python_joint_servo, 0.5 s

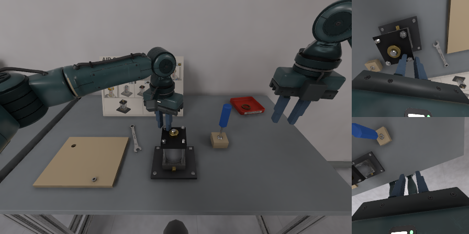R joints 102 58 -80 107 102 -107 -119, 420 -274 257, 0 0 -100, -17 -99 0, 28. L joints 93 16 -87 81 92 -94 37, 501 37 161, 0 0 -100, 45 89 0, 20. Torso joints 356. Base. Head 0 38. Camera 116 0 497, 79 0 -62, 0 -100 0
right.servo_j([1.779, 1.020, -1.398, 1.866, 1.785, -1.870, -2.080])
right.gripper.move(0.028)
left.servo_j([1.624, 0.287, -1.527, 1.405, 1.610, -1.639, 0.652])
left.gripper.move(0.020)
torso.move(0.356)
base.move(0.000, 0.000, 0.000)
head.move(0.000, 0.663)

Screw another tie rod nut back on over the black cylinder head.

right.servo_j([1.777, 1.021, -1.399, 1.868, 1.784, -1.868, -2.080])
left.servo_j([1.634, 0.284, -1.542, 1.401, 1.623, -1.631, 1.868])
torso.move(0.357)
head.move(0.002, 0.661)
